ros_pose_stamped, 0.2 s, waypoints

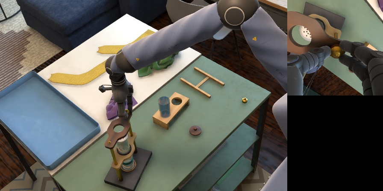R 763 194 335, 0 0 -100, 76 -65 0, 15, tips 0 -19 176, 15 18 178, -15 19 178. Camera -234 614 1576, 60 -31 -73, -56 -82 -11
pose: {position: {x: 0.7628, y: 0.1943, z: 0.3353}, orientation: {x: -0.909, y: -0.417, z: -0.001, w: 0.001}}
gripper: {position: 0.0151}
thumb: {thumb_x: 0.0000, thumb_y: -0.0193, thumb_z: 0.1764}
index: {index_x: 0.0152, index_y: 0.0178, index_z: 0.1778}
middle: {middle_x: -0.0152, middle_y: 0.0187, middle_z: 0.1783}

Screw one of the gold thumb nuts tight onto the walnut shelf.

pose: {position: {x: 0.7627, y: 0.1951, z: 0.3342}, orientation: {x: -0.954, y: -0.301, z: -0.002, w: 0.001}}
gripper: {position: 0.0002}
thumb: {thumb_x: 0.0000, thumb_y: -0.0063, thumb_z: 0.1714}
index: {index_x: 0.0152, index_y: 0.0083, index_z: 0.1748}
middle: {middle_x: -0.0152, middle_y: 0.0072, middle_z: 0.1743}
